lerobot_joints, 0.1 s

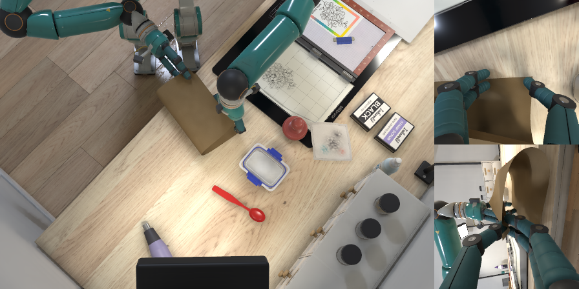R joints 76 41 -82 123 -34 -62 -90, 487 77 799, 79 60 -13, -10 -8 -99, 0, tips 0 -6 147, 12 4 148, -12 5 148. L joints 100 52 -66 76 -98 92 70, 606 192 767, -2 5 -100, 91 42 0, 55, tips 0 37 145, 12 -35 147, -12 -36 147. Torso joints 355. Camera 1041 71 1995, -28 6 -96, 8 100 4
{"right_j1.pos": 76.2, "right_j2.pos": 41.3, "right_j3.pos": -81.6, "right_j4.pos": 122.9, "right_j5.pos": -33.5, "right_j6.pos": -62.5, "right_j7.pos": -89.8, "right_grip.pos": 0, "right_thumb_x.pos": 0.0, "right_thumb_y.pos": -6.0, "right_thumb_z.pos": 147.0, "right_index_x.pos": 11.5, "right_index_y.pos": 3.9, "right_index_z.pos": 148.0, "right_middle_x.pos": -11.5, "right_middle_y.pos": 4.8, "right_middle_z.pos": 148.3, "left_j1.pos": 100.2, "left_j2.pos": 52.2, "left_j3.pos": -65.7, "left_j4.pos": 76.3, "left_j5.pos": -97.9, "left_j6.pos": 91.8, "left_j7.pos": 70.3, "left_grip.pos": 44, "left_thumb_x.pos": 0.0, "left_thumb_y.pos": 36.9, "left_thumb_z.pos": 145.5, "left_index_x.pos": 11.5, "left_index_y.pos": -35.4, "left_index_z.pos": 146.5, "left_middle_x.pos": -11.5, "left_middle_y.pos": -35.7, "left_middle_z.pos": 146.6, "t1.pos": 355.3}

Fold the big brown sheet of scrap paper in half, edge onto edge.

{"right_j1.pos": 76.3, "right_j2.pos": 41.3, "right_j3.pos": -81.6, "right_j4.pos": 122.9, "right_j5.pos": -33.4, "right_j6.pos": -62.4, "right_j7.pos": -89.8, "right_grip.pos": 0, "right_thumb_x.pos": 0.0, "right_thumb_y.pos": -0.1, "right_thumb_z.pos": 144.7, "right_index_x.pos": 11.5, "right_index_y.pos": 0.0, "right_index_z.pos": 146.1, "right_middle_x.pos": -11.5, "right_middle_y.pos": 0.0, "right_middle_z.pos": 146.2, "left_j1.pos": 99.8, "left_j2.pos": 51.9, "left_j3.pos": -65.8, "left_j4.pos": 75.8, "left_j5.pos": -97.7, "left_j6.pos": 91.8, "left_j7.pos": 70.4, "left_grip.pos": 47, "left_thumb_x.pos": 0.0, "left_thumb_y.pos": 37.0, "left_thumb_z.pos": 145.5, "left_index_x.pos": 11.5, "left_index_y.pos": -35.6, "left_index_z.pos": 146.1, "left_middle_x.pos": -11.5, "left_middle_y.pos": -41.8, "left_middle_z.pos": 147.6, "t1.pos": 355.0}
